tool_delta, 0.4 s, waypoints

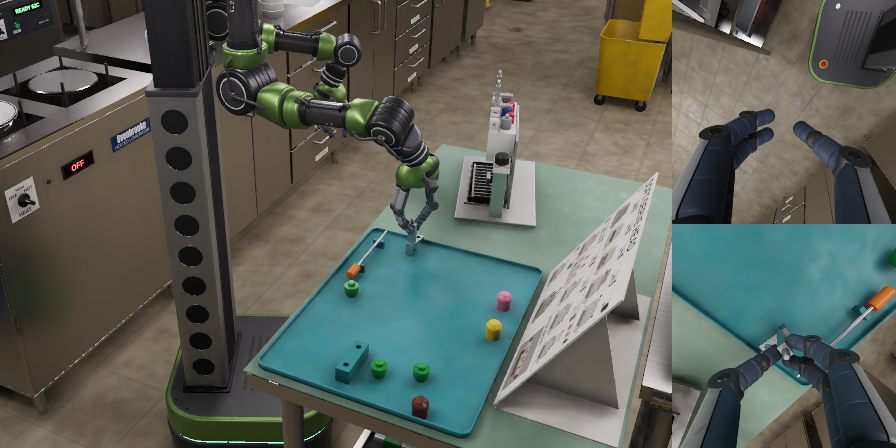R 157 797 1333, -5 99 -9, -93 -8 -36, 0, tips 0 -10 145, 12 11 147, -12 5 145. L 4 862 1946, 19 98 1, -98 19 -2, 20, tips 0 19 145, 12 -18 147, -12 -18 147. Base. Camera 1772, 0 51 86, 100 0 0

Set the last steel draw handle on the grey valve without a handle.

R502502477500500500499t500517491i500482493m500489495 L500500500500500500501t500500500i500500500m500500500 B500500500
